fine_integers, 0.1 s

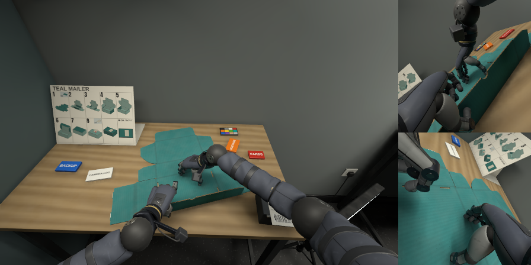R 602 51 876, 1 1 -100, 53 85 1, 80, tips 16 0 124, 21 95 125, 4 94 125, -12 95 122, -27 94 107. L 471 104 922, 38 -8 -92, -90 19 -39, 23, tips 17 -21 106, 17 -73 107, 6 -44 74, -10 -40 66, -22 -39 60. Base. Camera 131 3 1522, 77 2 -64, 3 -100 0
60248,5134,87644,8706,30162,197,7953,1553,-7,12373,2093,9468,12495,406,9423,12470,-1244,9497,12164,-2729,9416,10734,47061,10421,92232,-17998,22151,-4569,2292,1656,-2054,10638,1659,-7329,10733,605,-4363,7430,-995,-4043,6617,-2156,-3928,5967,0,0,0

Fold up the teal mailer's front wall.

60193,4574,86191,8652,30163,293,8168,1061,-190,12325,2088,9474,12492,409,9454,12522,-1248,9504,12164,-2766,9554,10674,47741,10463,92209,-18066,22254,-4330,2263,1683,-2004,10621,1597,-7342,10752,606,-4367,7475,-1010,-4020,6613,-2133,-3929,5976,1,0,0
